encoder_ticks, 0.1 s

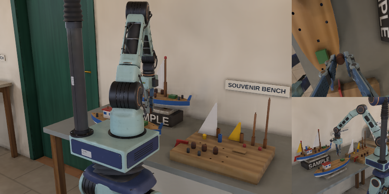R joints -21 28 3 106 -3 46 -64, 465 193 124, 0 -1 -100, 100 1 0, 22. Torso joints 445. Base. Camera -812 -680 609, 79 55 -26, 57 -82 -1
1804,2371,2086,3252,2018,2569,1317,22,445,0,0,2048

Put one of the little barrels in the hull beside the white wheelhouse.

1746,2406,2093,3189,2014,2595,1381,13,445,0,0,2048
